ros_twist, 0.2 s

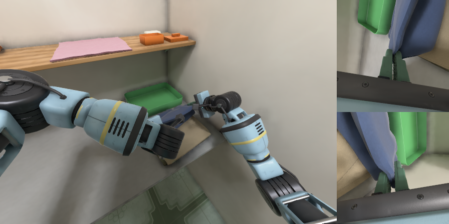R 668 -143 935, 66 44 -60, 51 32 80, 9. L 527 47 940, 74 29 -60, -52 -33 -79, 4. Base. Head -3 42. Camera 194 -4 1326, 74 -4 -67, -5 -100 0

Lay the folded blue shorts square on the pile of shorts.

right_twist: {linear: {x: -0.056, y: -0.038, z: -0.054}, angular: {x: 0.02, y: -0.05, z: 0.00}}
right_gripper: {position: 0.005}
left_twist: {linear: {x: -0.060, y: -0.038, z: -0.054}, angular: {x: 0.03, y: -0.08, z: 0.00}}
left_gripper: {position: 0.000}
cmd_vel: {linear: {x: 0.000, y: 0.000}, angular: {z: 0.00}}
head: {pan: 0.00, tilt: 0.00}
